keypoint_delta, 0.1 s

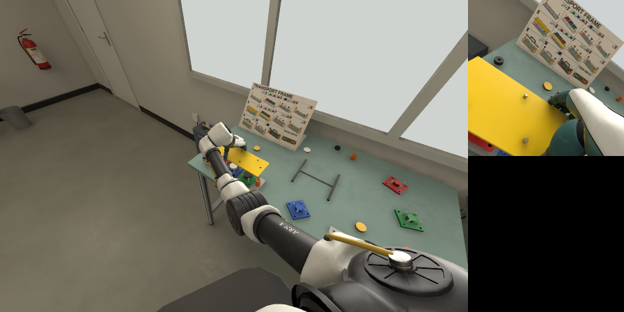R -8 600 617, -6 100 5, 62 0 79, 96, tips 15 -9 124, 21 102 125, 3 101 125, -13 103 122, -27 96 107. Base. Head -22 45. Camera 1558, 0 71 70, 100 0 0

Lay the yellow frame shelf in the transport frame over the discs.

R500506498510500512492500489t501536503i499479503m500490500r500495501l500500500 B500500500
